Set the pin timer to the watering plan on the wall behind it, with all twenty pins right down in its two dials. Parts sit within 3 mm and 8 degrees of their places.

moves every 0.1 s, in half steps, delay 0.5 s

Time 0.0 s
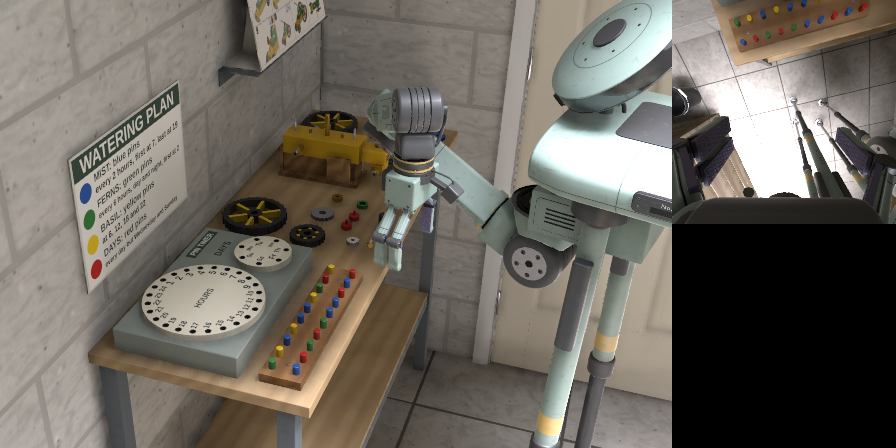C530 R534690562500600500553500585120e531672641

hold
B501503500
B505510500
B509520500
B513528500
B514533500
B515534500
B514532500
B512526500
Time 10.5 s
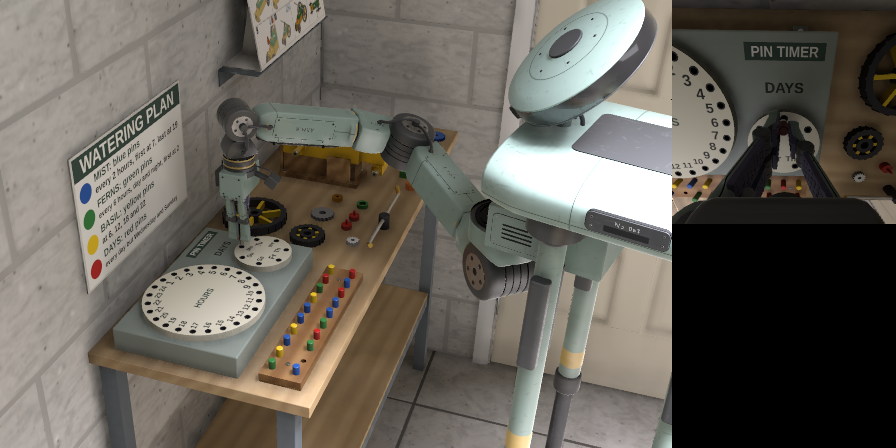C530 R455732643500600500530500595010e540692668

R499508502
R500514500
R500516500
R500518500
R500520500
R500514500
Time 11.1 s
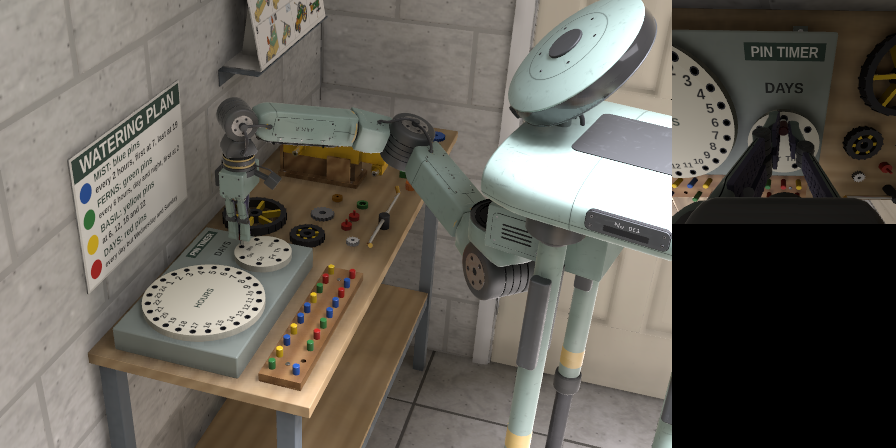C530 R455732643500600500530500595010e540692668

hold
hold
R500500500500502500510
R500500500500502500507
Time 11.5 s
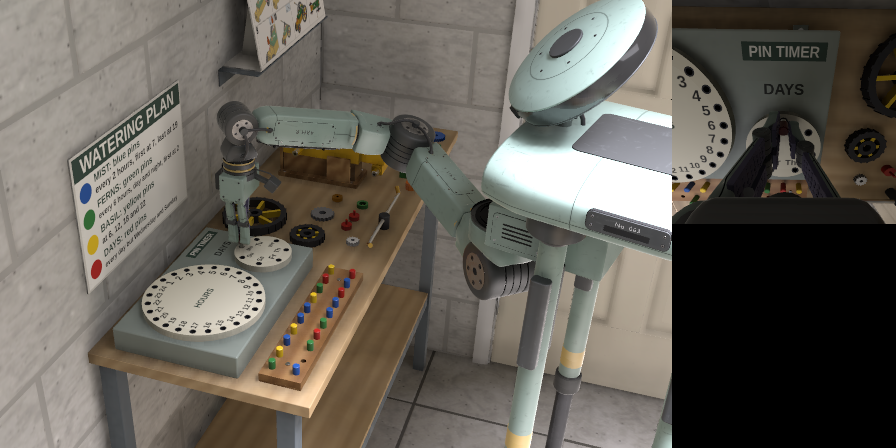C530 R455735643500600500530500595010e540694669

hold
hold
R500490500500500500505
R500474500
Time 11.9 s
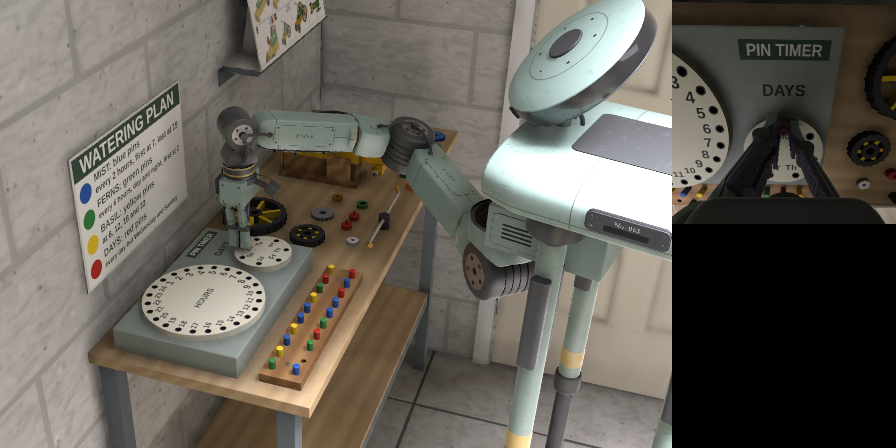C530 R455736643500600500530500595010e540695669

R515466495
R544470485
R575482478501500498500
R596496472
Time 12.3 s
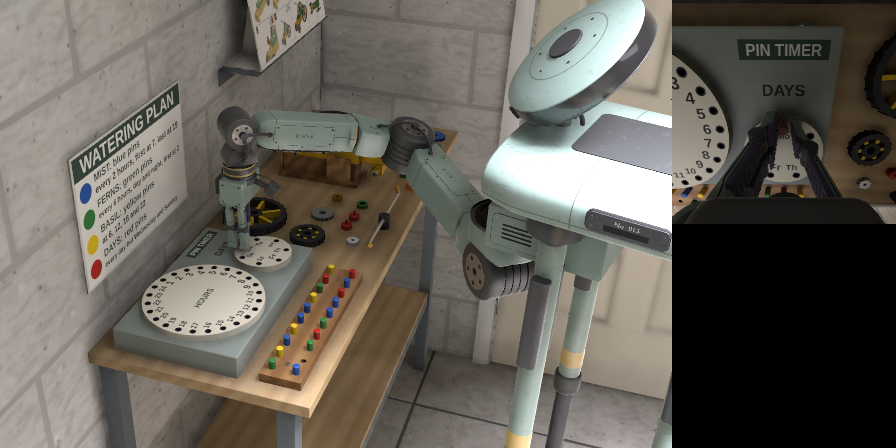C530 R455736643500600500531500595017e540695669

R604508466
R610512465
R610518465
R605528467e578512520
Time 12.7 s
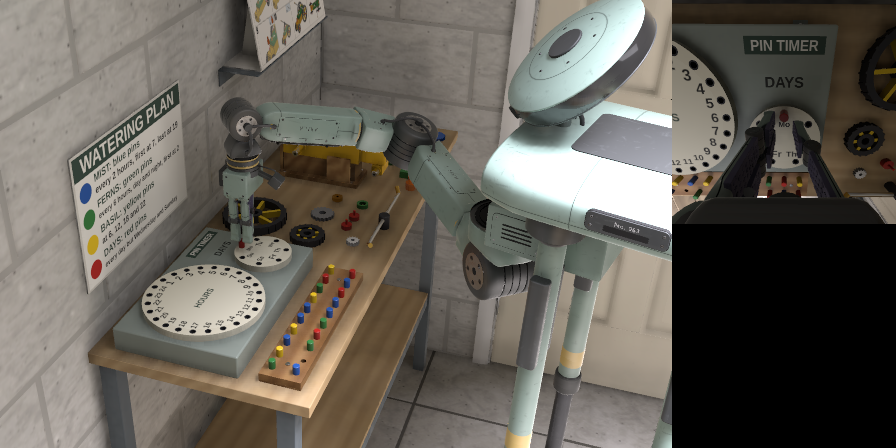C530 R459731642500600500531500595022e543692670

R587544472e565520517
R554560483e544528514
R526566491
R508556497
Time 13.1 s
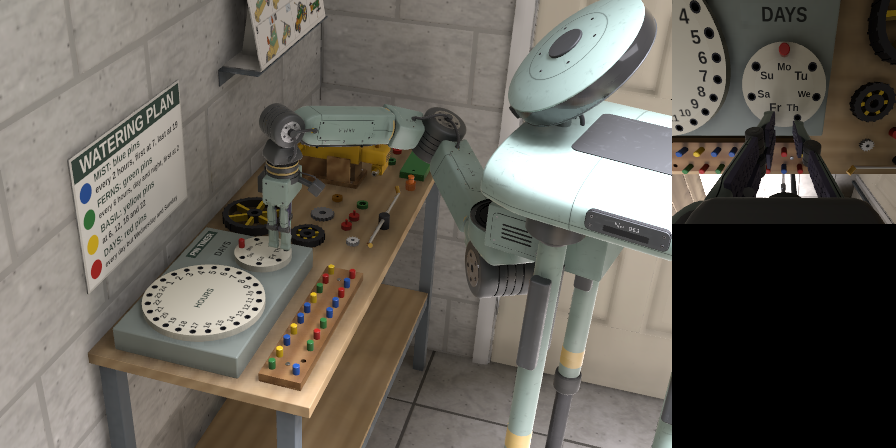C530 R480731635499600501531499595022e558692675

R501538498
R500520500
R500508500
hold
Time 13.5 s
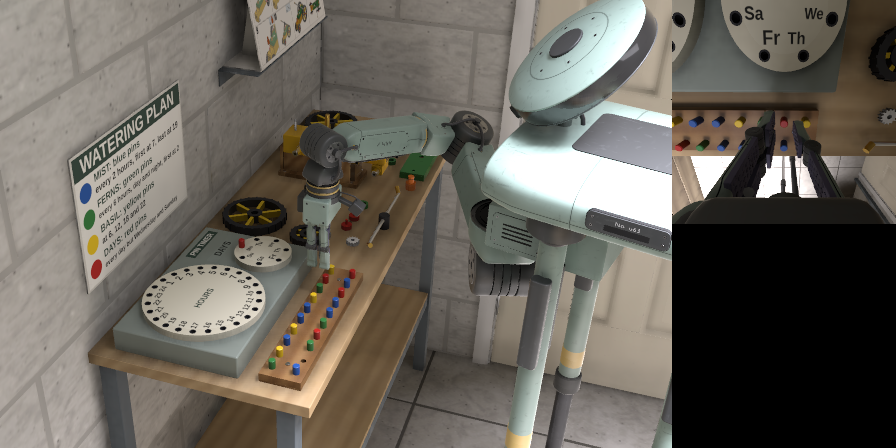C530 R498740629499600501531499595022e572696679

hold
hold
R503500500
R504500501500500500478
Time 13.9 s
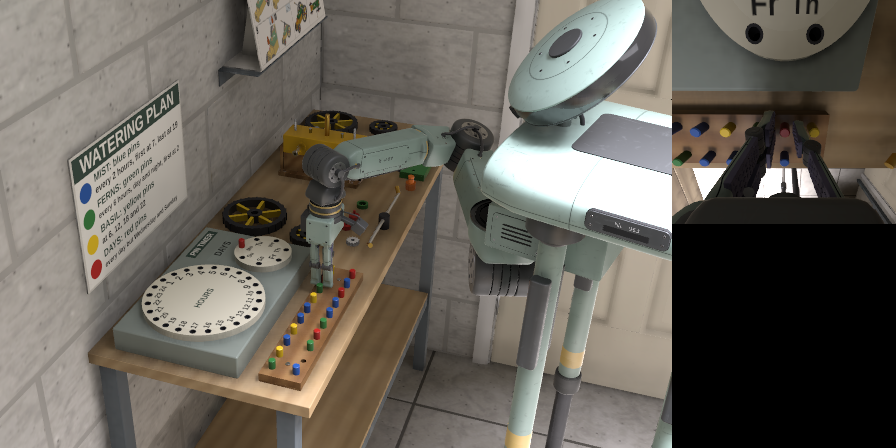C530 R499748629500600500531500595022e572700680

hold
hold
hold
hold
hold
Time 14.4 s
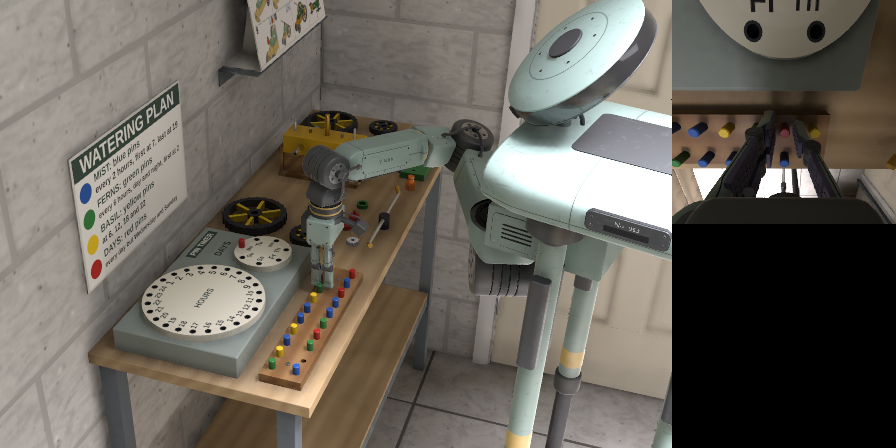C530 R499749629500600500531500595022e572700680

R500496500
R500484500
R499468502
R492448506
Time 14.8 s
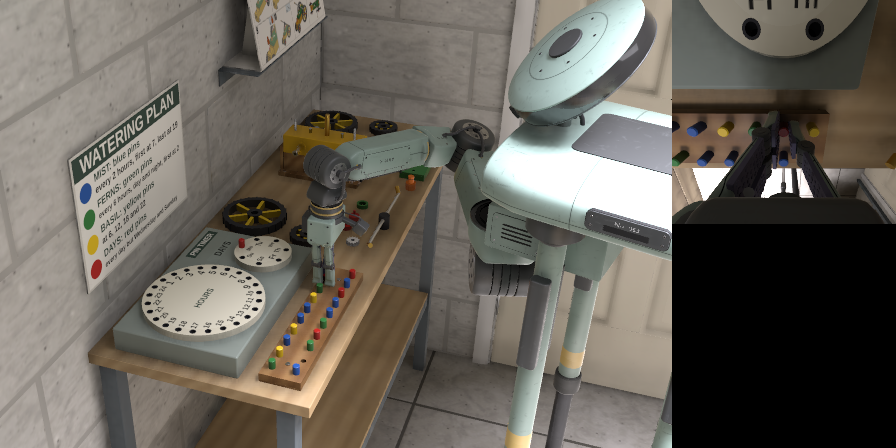C530 R499749629500600500531500595011e573700680

R482434511
R465434520
R451446526
R440460533
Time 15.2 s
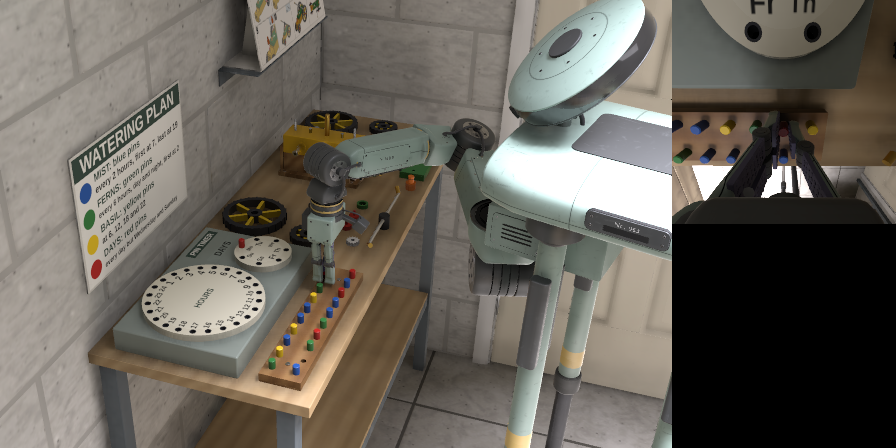C530 R499747629500600500531500595010e573699680

R436474534
R437492536
R447510531
R467518519
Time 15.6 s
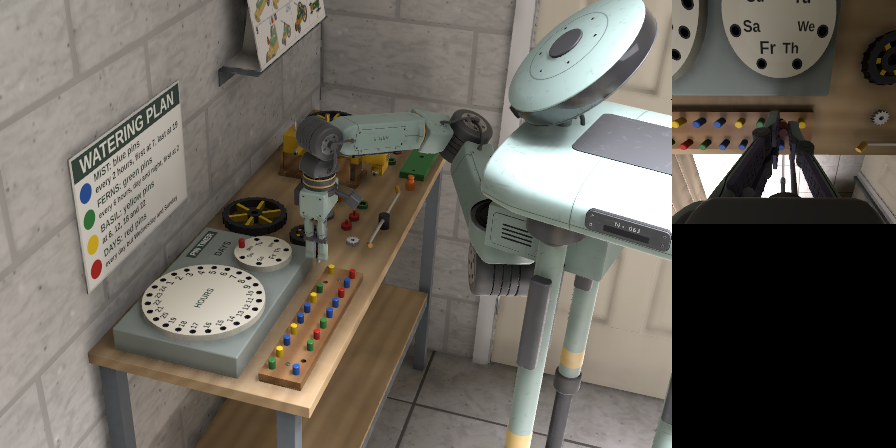C530 R494734632500600500531500595010e570694678

R486520507
R500514500
hold
R500502500
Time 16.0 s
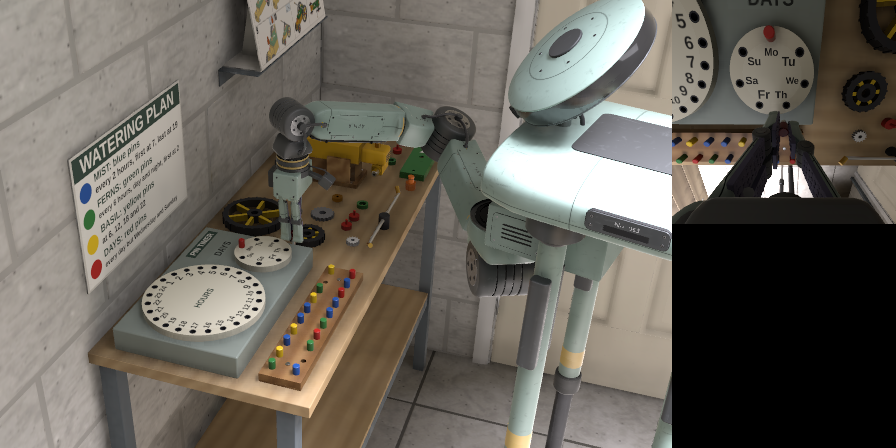C530 R481729639501600500531500595010e561691676

hold
hold
hold
R501504498
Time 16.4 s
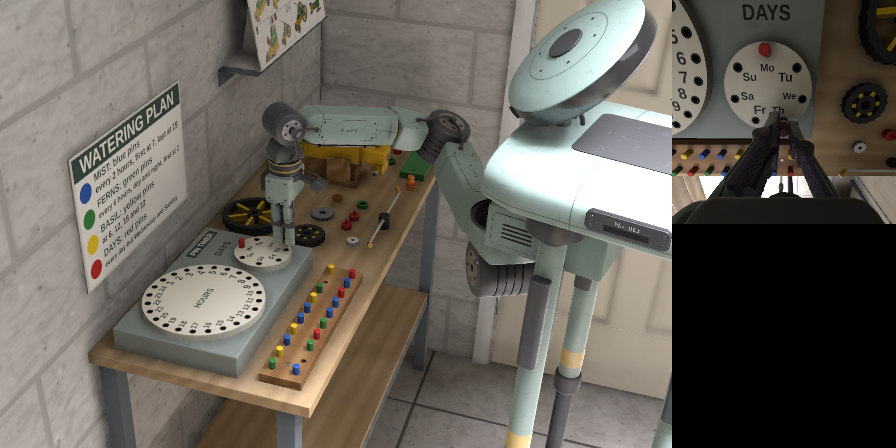C530 R478733641500600500531500595010e559693676

R501508498
R502512501
R502516501
R500518500
R498516499
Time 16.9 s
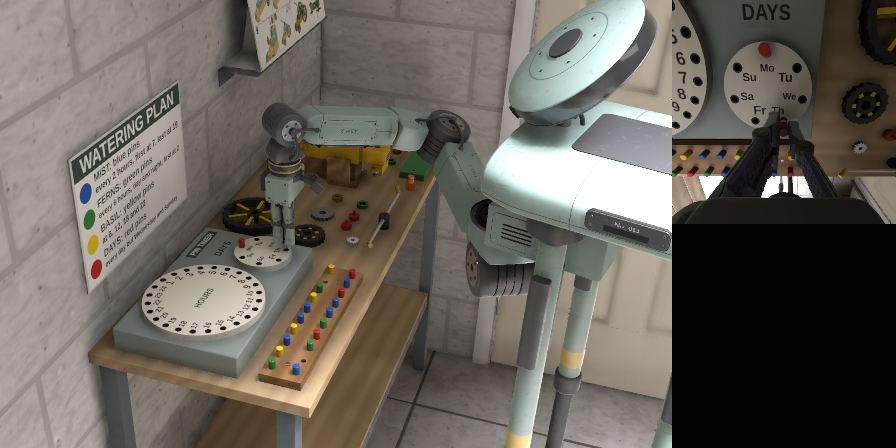C530 R478733641500600500531500595010e559693676

R500510500
hold
hold
hold
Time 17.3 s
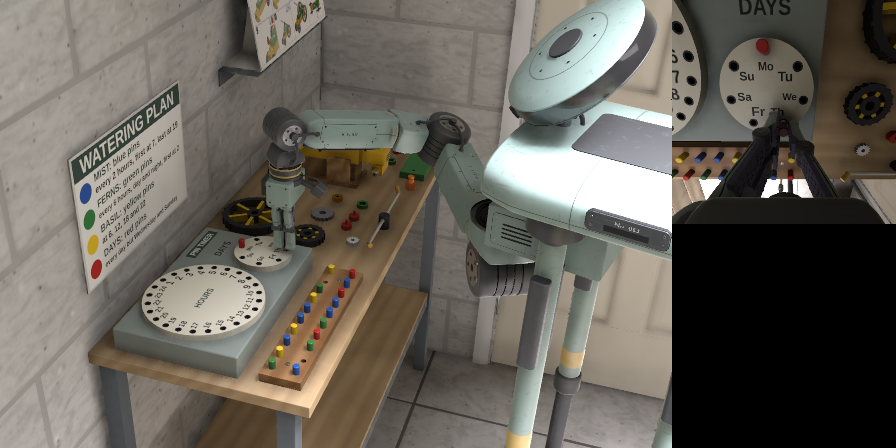C530 R479736641500600500531500595010e559695676

R500500500500500500510
R500500500500500500507
hold
hold
R500490500500500500505
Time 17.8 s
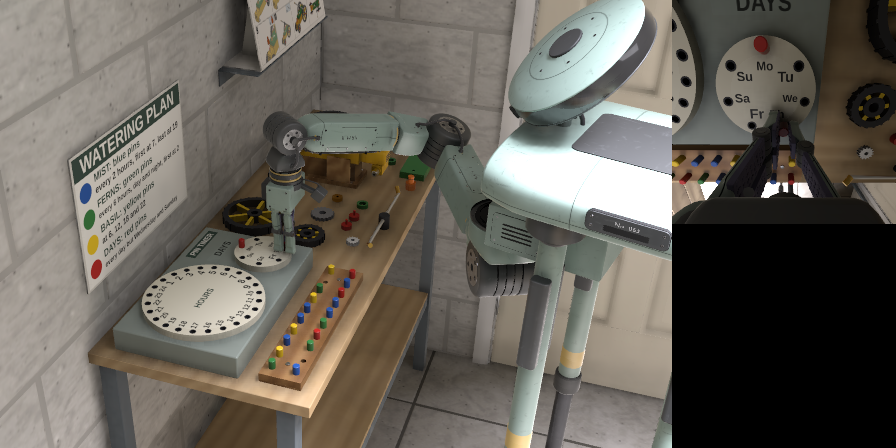C530 R479737641500600500531500595010e559696677

R500474500
R511462496e514464493
R533458492e539444492
R556468490e558456497
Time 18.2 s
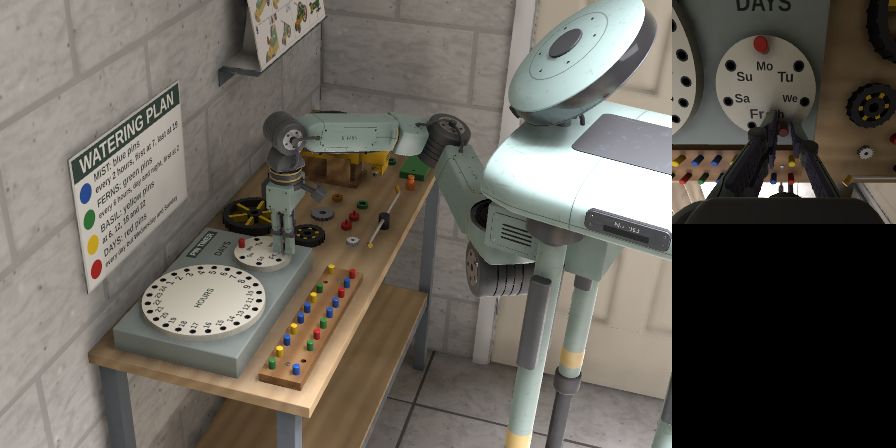C530 R479737641500600500531500595017e559696677

R570492486e566486507
R576514486
R576524486
R576530486
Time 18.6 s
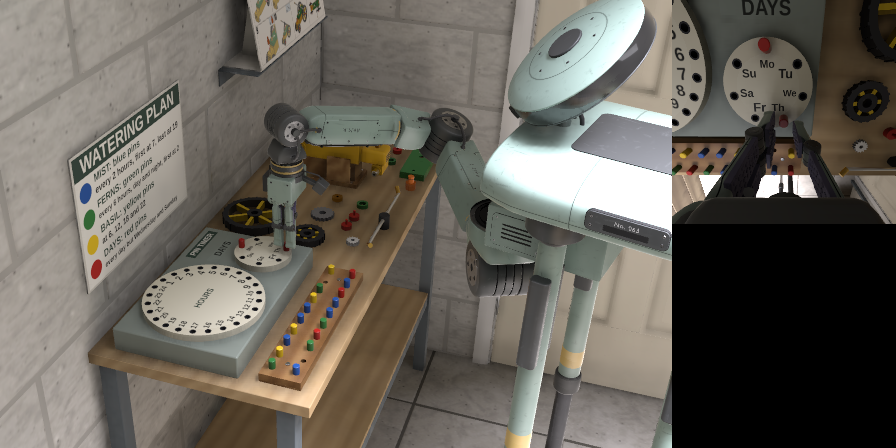C530 R480732641500600500531500595022e560692676

R573536486
R564544487
R553554488
R538556493
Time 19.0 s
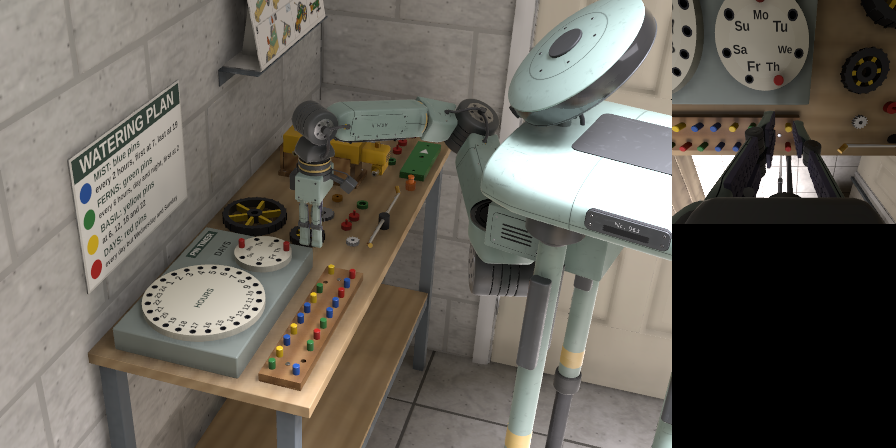C530 R495731638500600501531500595022e573687676

R517548499
R506536500
R498518499
R498508499
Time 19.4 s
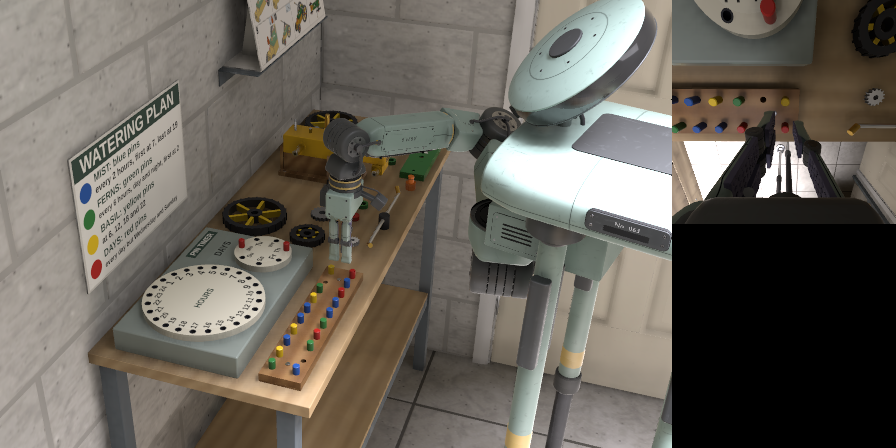C530 R509739635500600501531500595022e586692678

hold
hold
hold
R500500500500500500478
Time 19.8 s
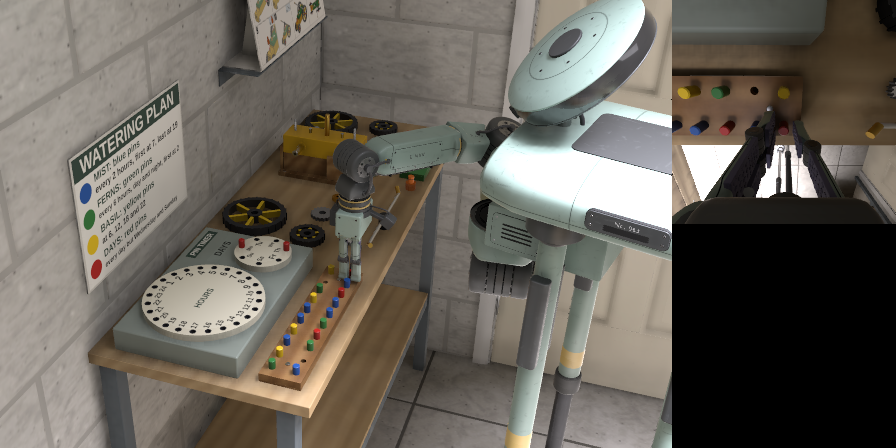C530 R513748634500600500531500595022e591698679

hold
hold
hold
hold
hold
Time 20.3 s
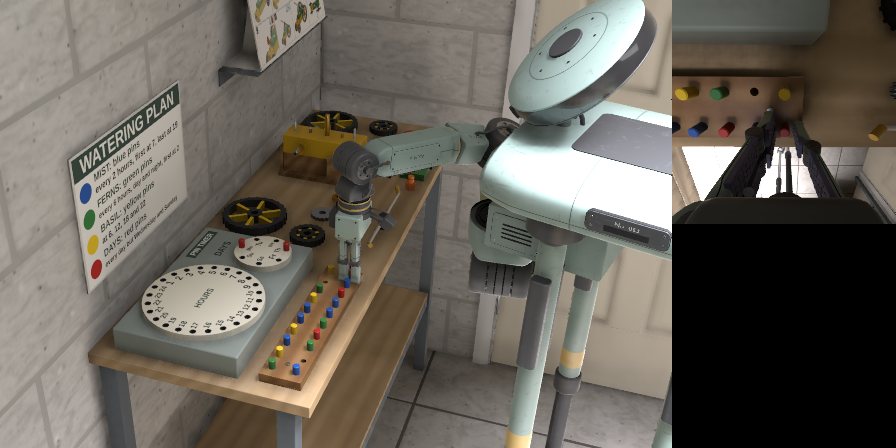C530 R513749634500600500531500595022e590698679

R500490500
R500476500
R496456502e500474494
R488436505e492466493
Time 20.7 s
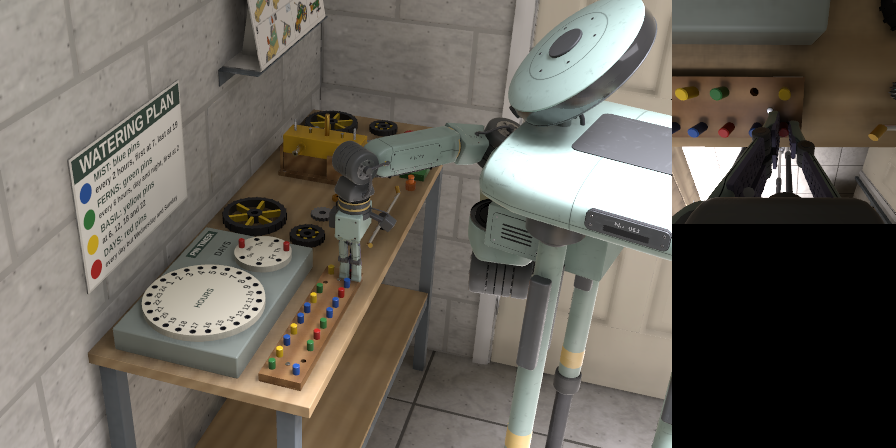C530 R513749634500600500531500595010e590698679

R468428509e472460492
R440428520
R415442527
R402464531
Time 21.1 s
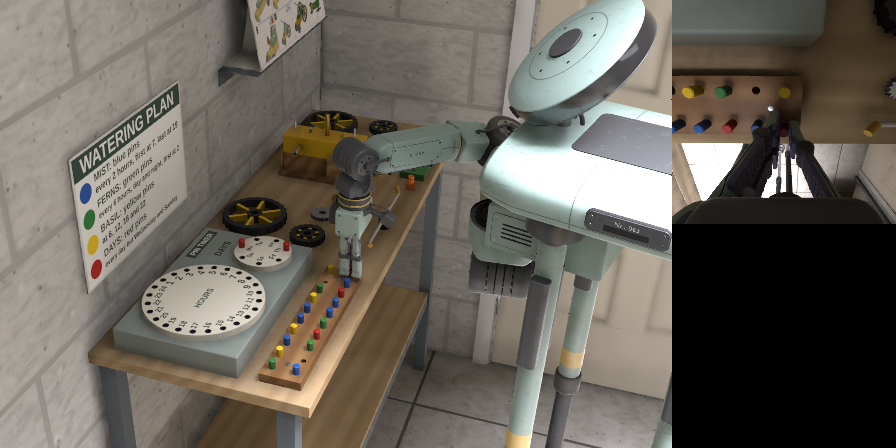C530 R513745634500600500531500595010e590697679

R395480533
R393488535
R390492535
R389498536
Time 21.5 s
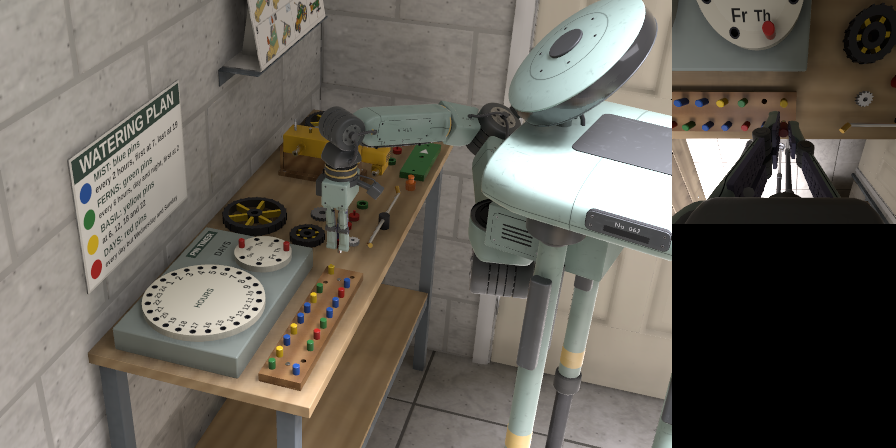C530 R504731637500600500531500595010e584689677

R402512531
R422528525
R453536518
R479532509
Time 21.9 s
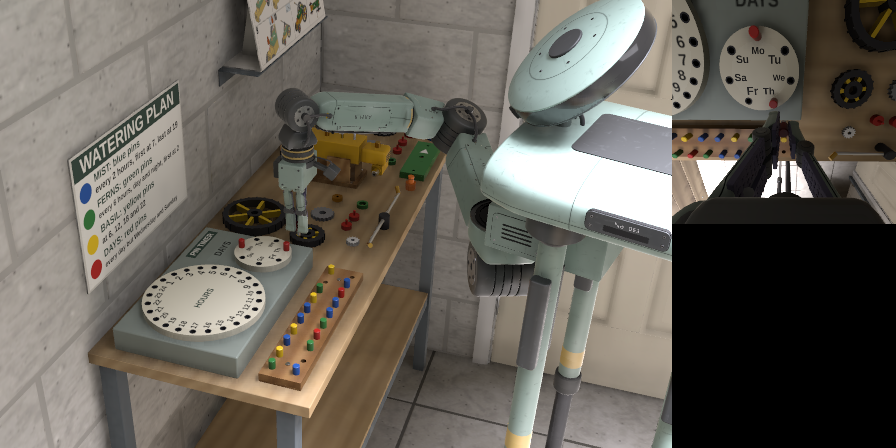C530 R482726644501600499531500595010e566687675

R495522503
R500510500
hold
hold
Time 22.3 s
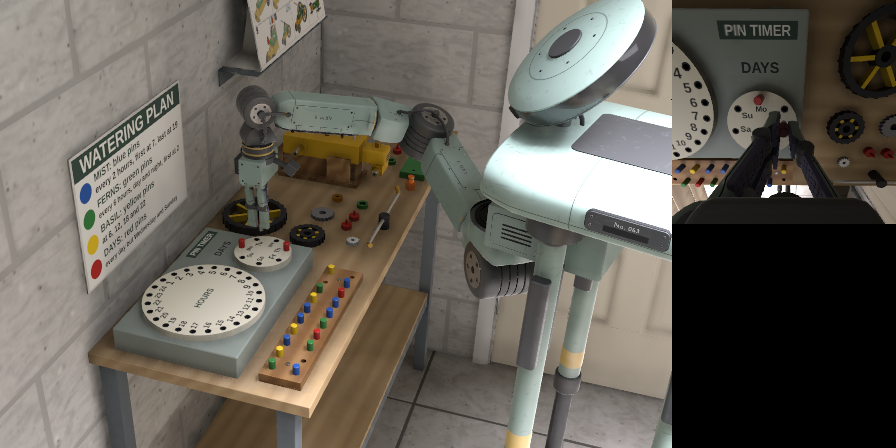C530 R464729650501600500531500595010e550688671

hold
R502504501
R502508501
R500514500
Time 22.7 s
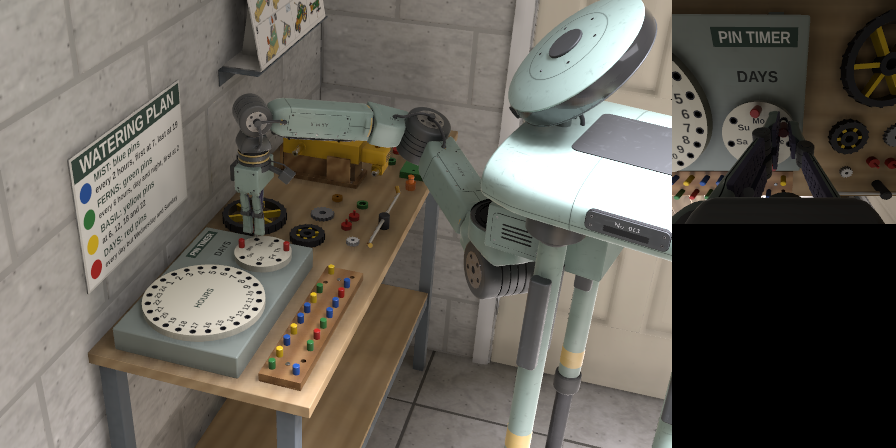C530 R462733651500600500531500595010e548690672

R500516500
R500518500
R500516500
R500510500
hold
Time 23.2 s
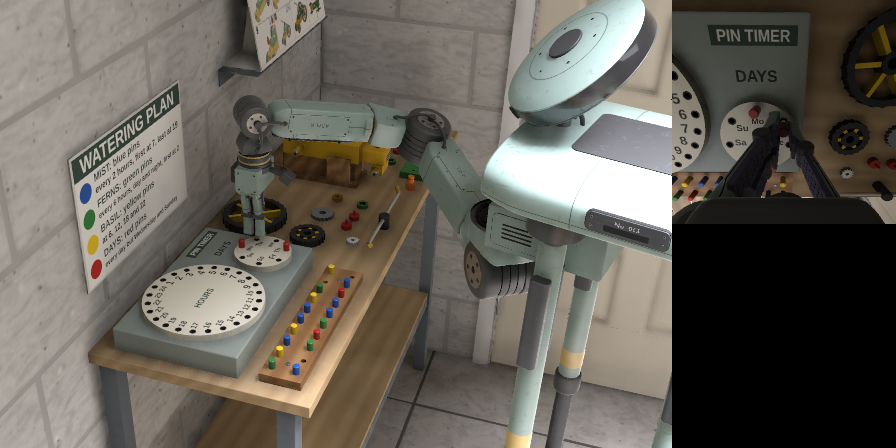C530 R462734651500600500531500595010e548691672

hold
R500500500500498500510
R500500500500498500507
hold
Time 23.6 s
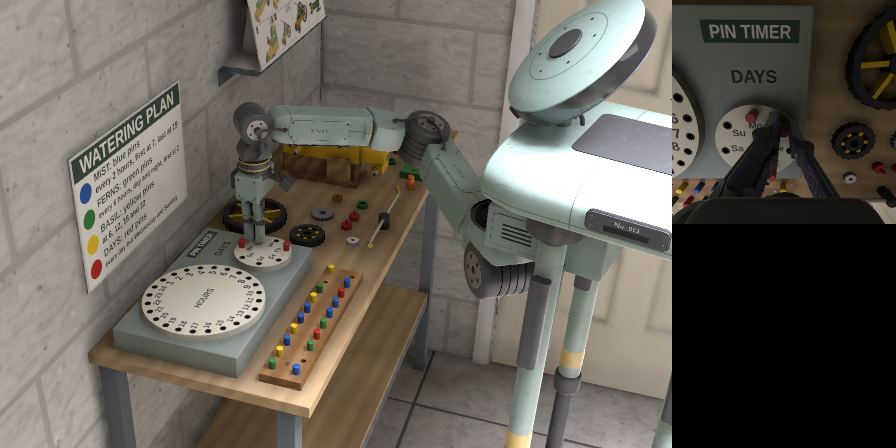C530 R462737651500600500531500595010e548692672

hold
R500490500500500500505
R500474500
R515462495e511474496
R540462487
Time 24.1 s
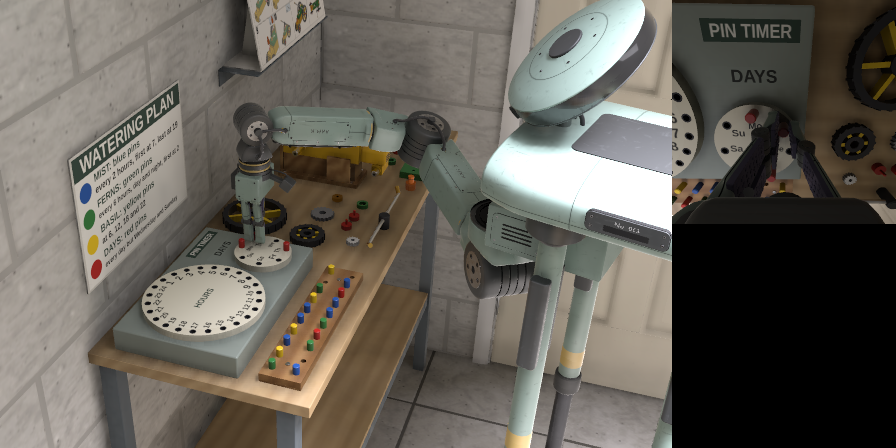C530 R462737651500600500530500595015e548693673

R568472480
R587488472
R596500469
R600508467
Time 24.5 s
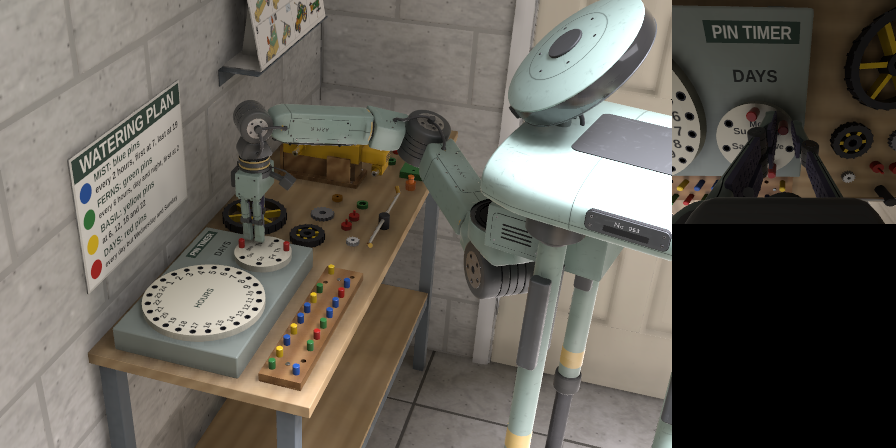C530 R462735651500600500530500595021e548692672

R594520471
R590536472
R575552475
R550568482e543532511
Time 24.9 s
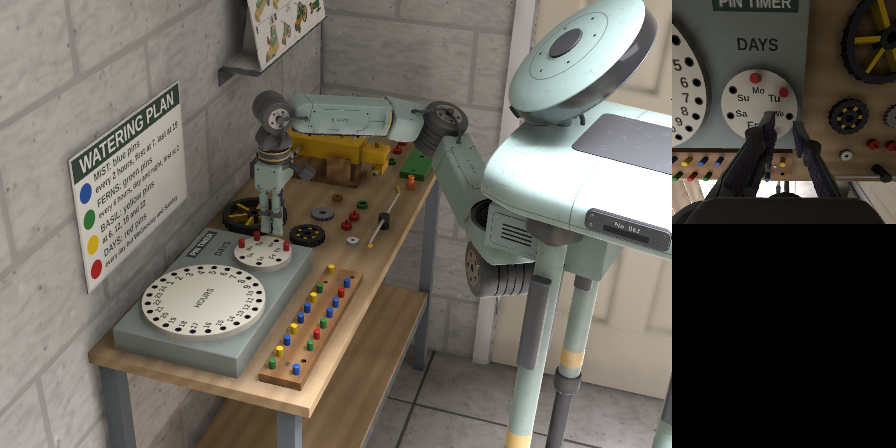C530 R475729647500600501530499595022e559687674

R525568493e520528507
R510554498e510522506
R501534498
R500518500
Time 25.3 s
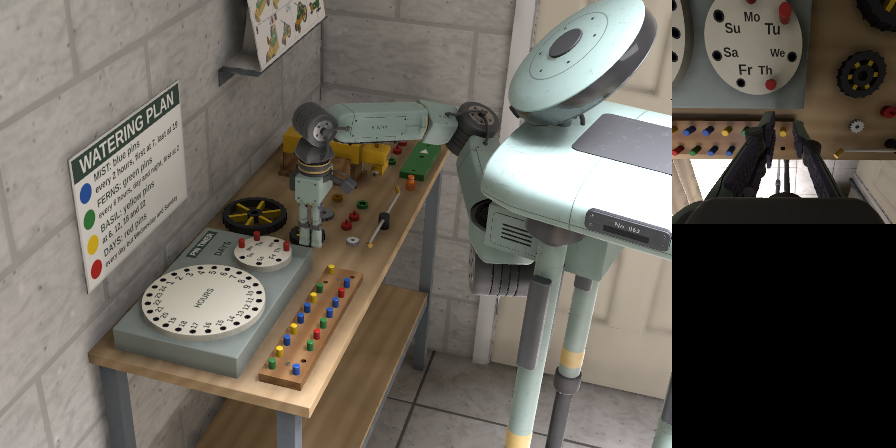C530 R495733640499600501530499595022e575690677

R500508500
hold
hold
hold
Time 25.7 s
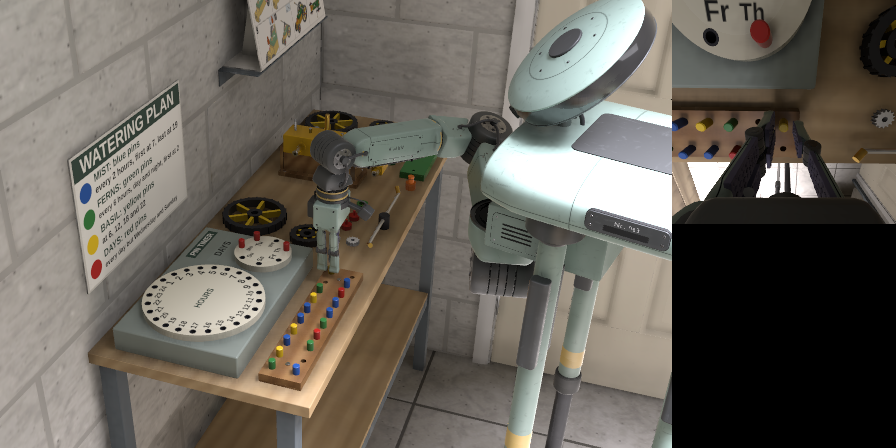C530 R502746638500600500530500595022e582695679

R498500499500500500478
hold
hold
hold
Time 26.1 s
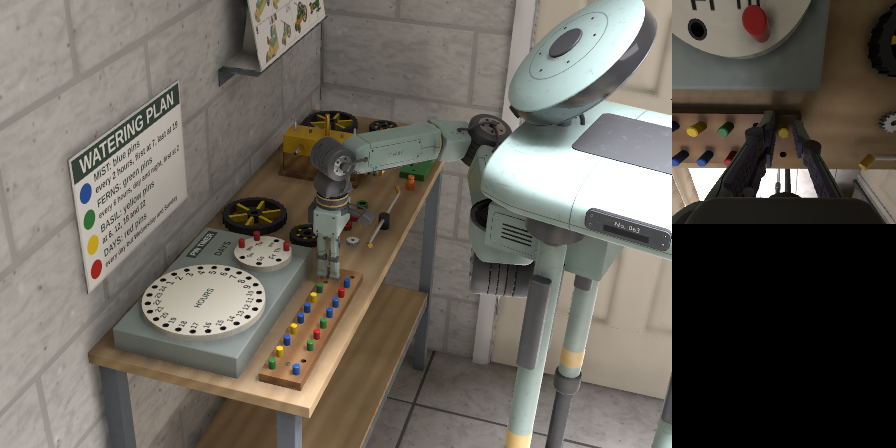C530 R502749638500600500530500595022e581697679

hold
hold
R500492500
R500478500
R496456499
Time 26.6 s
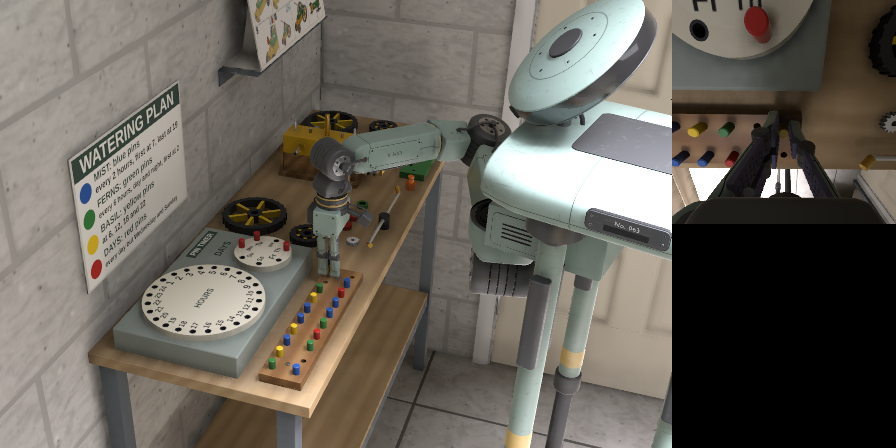C530 R502749638500600500530500595011e581697679

R490436496
R469430489
R439434482
R414450474
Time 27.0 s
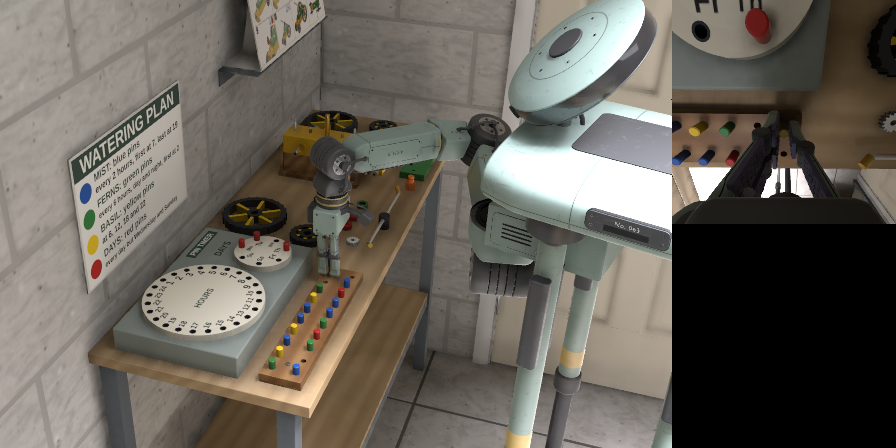C530 R502748638500600500530500595011e581696679

R401470467
R398486468
R397494466
R394498466
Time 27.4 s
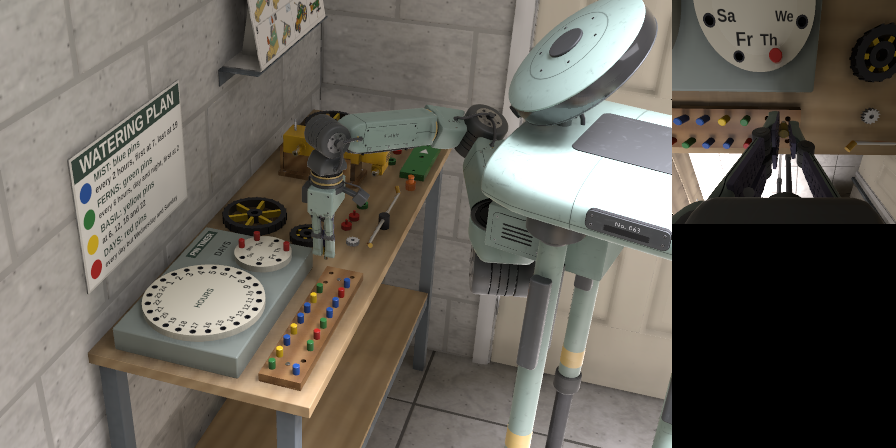C530 R497735636500600500530500595011e578691678

R393502465500500503500
R401506470
R419512475
R443518483
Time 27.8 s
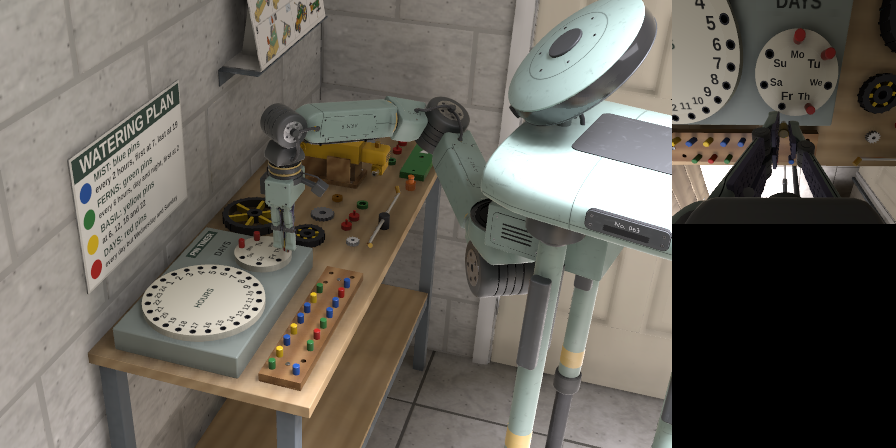C530 R477729630501600500530500595011e557685673

R472522492
R494520500
hold
R502504501
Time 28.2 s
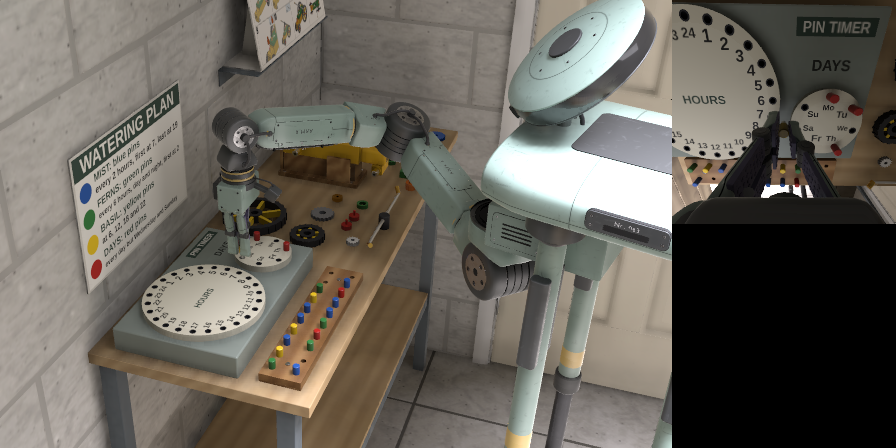C530 R456729623501600500530500595011e536685664

hold
hold
hold
R499504502
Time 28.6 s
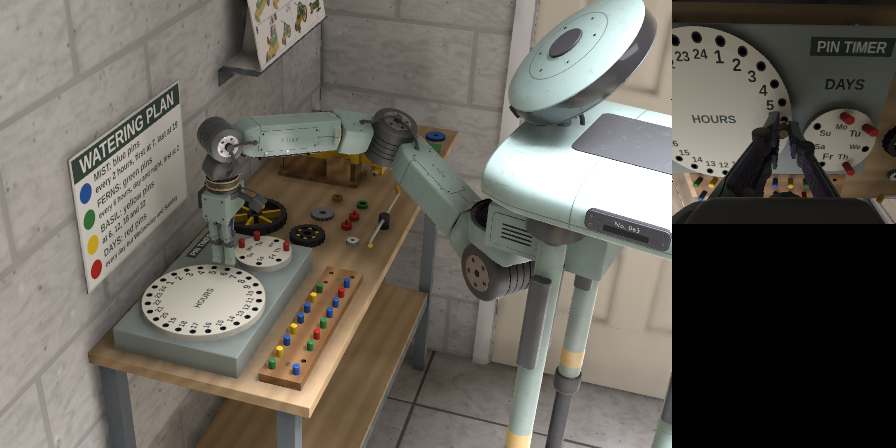C530 R450733621500600500530500595011e530687661

R497508500
R498512499
R500516500
R500518500e503502503
R500518500
R501510498
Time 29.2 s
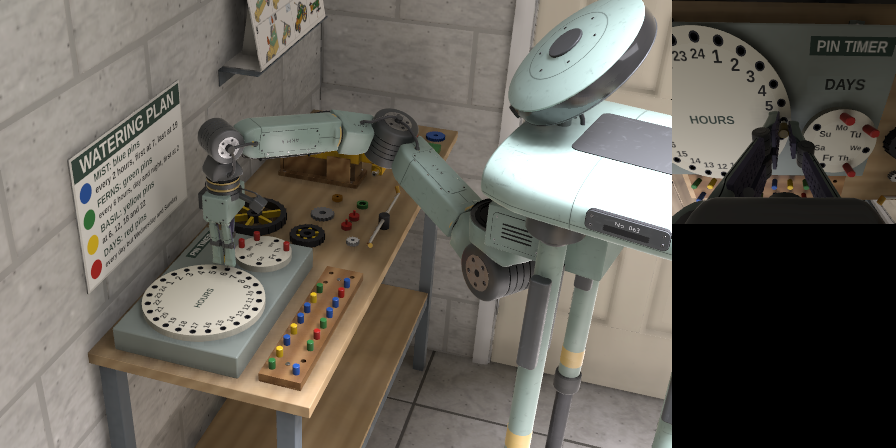C530 R450733622500600500530500595011e530687661

hold
R500500500
hold
R500500500500500500510
